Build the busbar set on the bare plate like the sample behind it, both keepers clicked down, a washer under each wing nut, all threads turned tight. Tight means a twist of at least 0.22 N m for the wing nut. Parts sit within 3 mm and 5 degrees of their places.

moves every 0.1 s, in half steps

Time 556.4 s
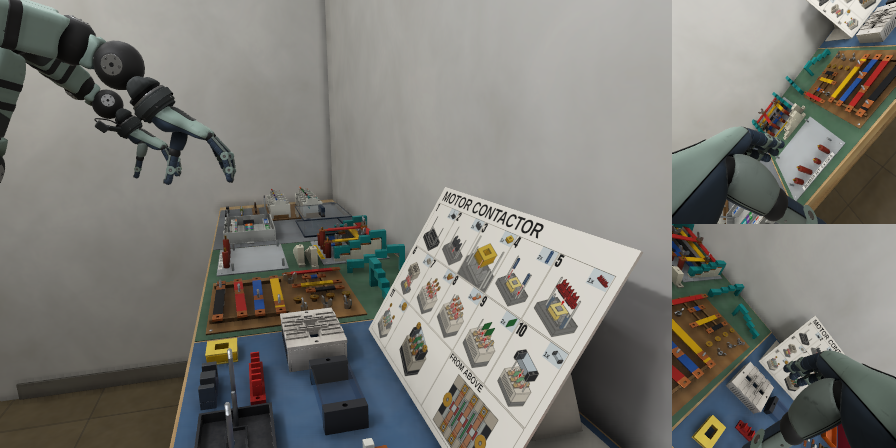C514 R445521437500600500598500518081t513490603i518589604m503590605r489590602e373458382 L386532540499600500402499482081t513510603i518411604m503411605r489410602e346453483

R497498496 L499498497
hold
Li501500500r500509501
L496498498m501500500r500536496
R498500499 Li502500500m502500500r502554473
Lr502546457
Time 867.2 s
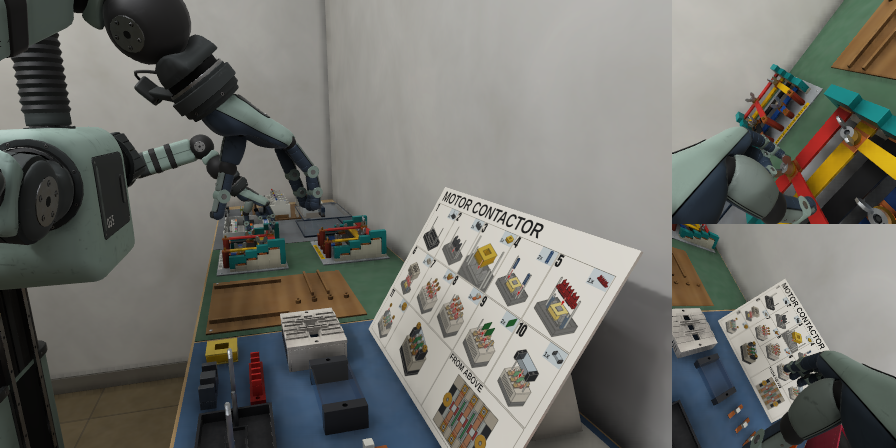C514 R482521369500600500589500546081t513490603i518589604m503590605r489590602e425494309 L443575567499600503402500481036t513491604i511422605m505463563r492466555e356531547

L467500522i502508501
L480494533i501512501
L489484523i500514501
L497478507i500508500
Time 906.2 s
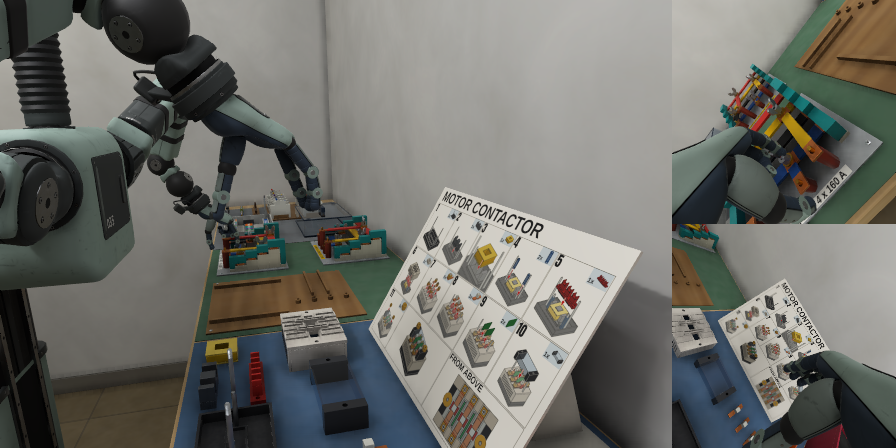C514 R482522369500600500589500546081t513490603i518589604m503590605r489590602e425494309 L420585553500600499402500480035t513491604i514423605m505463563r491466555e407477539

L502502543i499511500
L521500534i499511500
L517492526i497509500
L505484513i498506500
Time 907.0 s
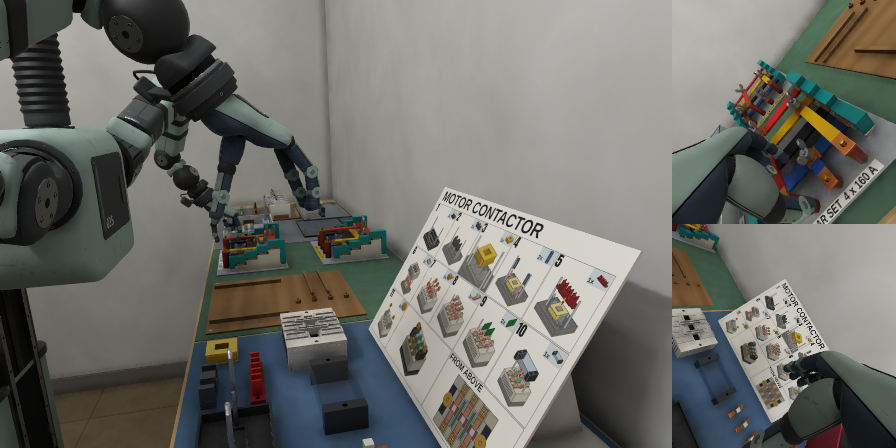C514 R482521369500600500589500546081t513490603i518589604m503590605r489590602e425494309 L422582559499600500402499479031t513491604i513432606m505463563r491466555e409475537

hold
hold
hold
hold
hold
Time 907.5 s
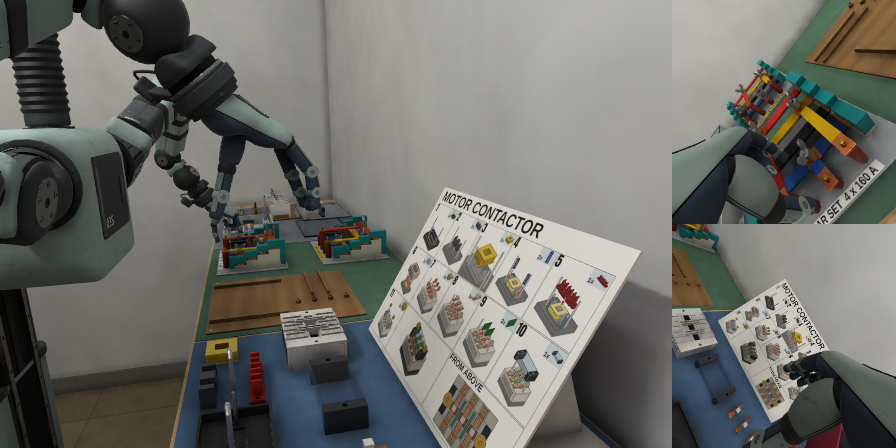C514 R482521369500600500589500546081t513490603i518589604m503590605r489590602e425494309 L423582560499600500402499479031t513491604i513431606m505463563r491466555e409475537

L503500499500494500500t500496500i500503500
L505500498500486500500t500493500i500506500
L511498496500478500500t500490500i500510500
L514498493500472500500t500488500i500511500
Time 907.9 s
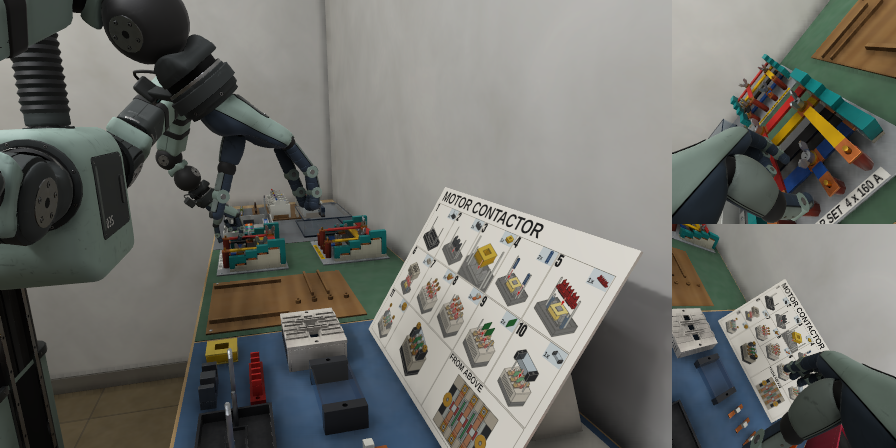C514 R482521369500600500589500546081t513490603i518589604m503590605r489590602e425494309 L424582559499600500405499470023t513485604i513436606m505463563r491466555e410474536

L515498492500468500500t500497500i500504500m500500499
L514498493500466500500t501492499i501508498m500500498r500500499
L514498493500468500500t500501500i500503500m500501500r500500501
L514498493500470500500t500497500m500500501
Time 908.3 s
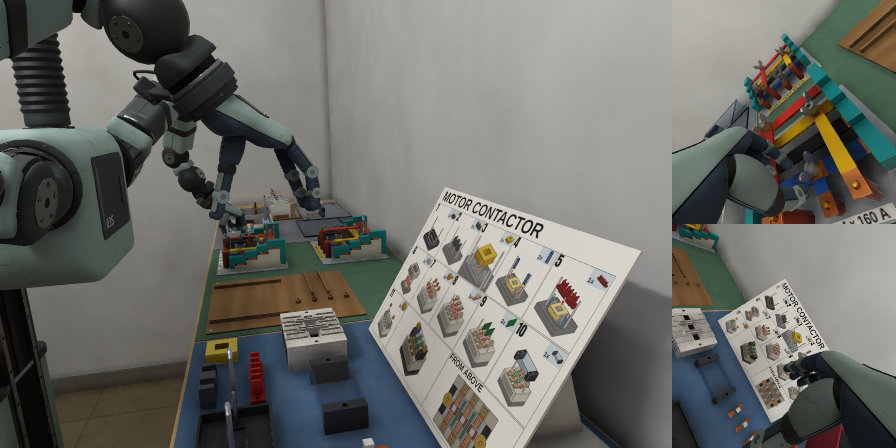C514 R482521369500600500589500546081t513490603i518589604m503590605r489590602e425494309 L428582558499600499414499449011t513478604i513445605m505463561r491466555e416472531

L512500494500474500500t500498500i500502500m500500501r500500501
L511500496500480500500t499500500i499500500
L506498496500484500500t500499500
L504502497500488500500
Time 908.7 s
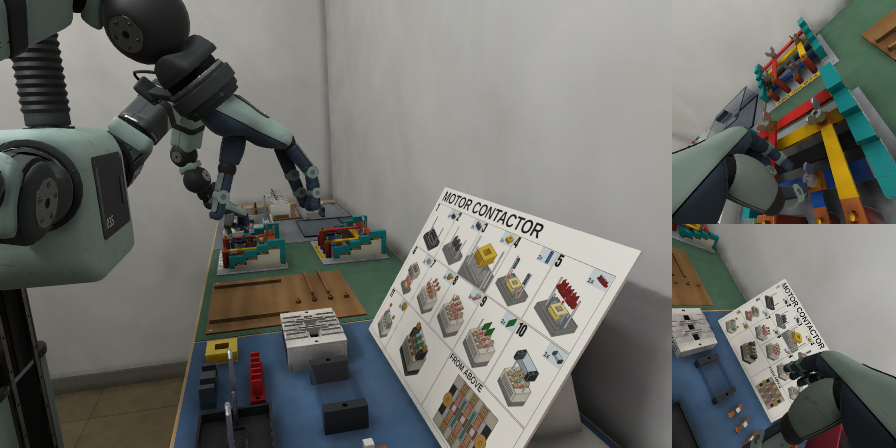C514 R482521369500600500589500546081t513490603i518589604m503590605r489590602e425494309 L430582557499600499424499435011t513477604i513445605m505463562r491466556e421471526

L501516498
L497530501
L497532501
L499526502
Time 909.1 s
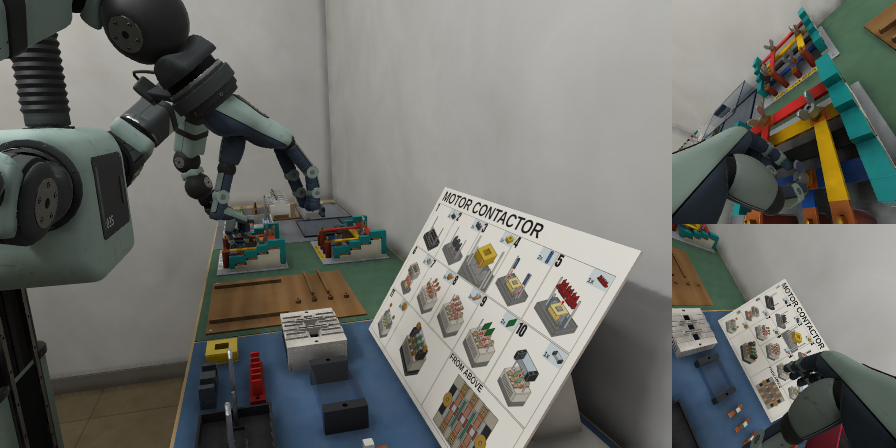C514 R482521369500600500589500546081t513490603i518589604m503590605r489590602e425494309 L430586557499600499425499434010t513477604i512445605m505463562r491466556e423475529

hold
L498502499
hold
hold
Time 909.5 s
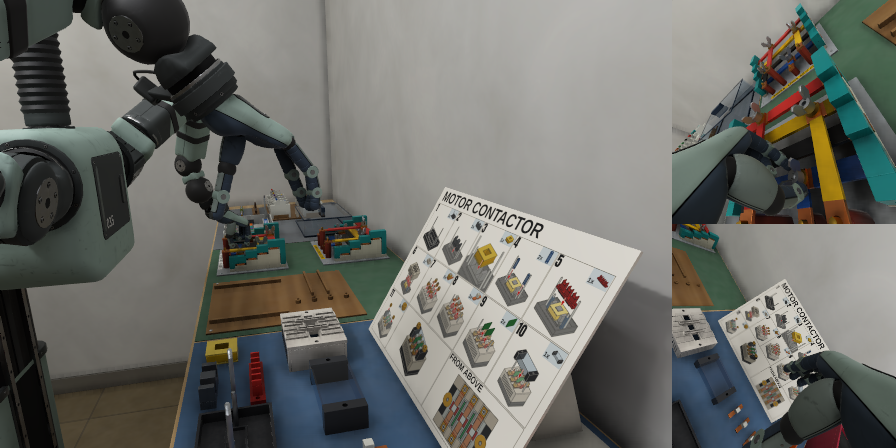C514 R482521369500600500589500546081t513490603i518589604m503590605r489590602e425494309 L430588557499600500425499434010t513477604i512445605m505463562r491466556e423476530

Lt500499500i500502500
L498500499t500496500i501505500
Li501506500
Lt500496500i501506500
Lt500496500i501506500
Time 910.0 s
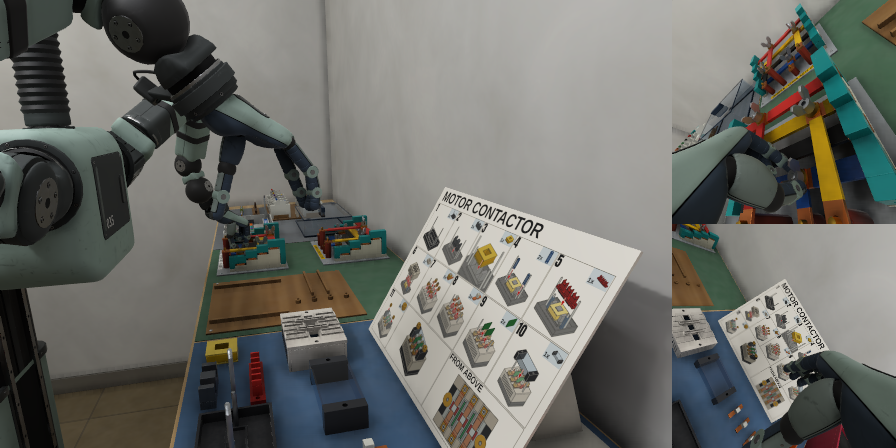C514 R482521369500600500589500546081t513490603i518589604m503590605r489590602e425494309 L430588557499600499425499434005t513474604i513449606m505463562r491466556e423476530

Lt500498500i500503499
Lt500493498i501508497m500500499r500500498
Lt501488495i502513494m500500497
L498500499500506500500t501487495i502514494r500500497
L496498498500542500500t501486495i502515494m500500497e480514524
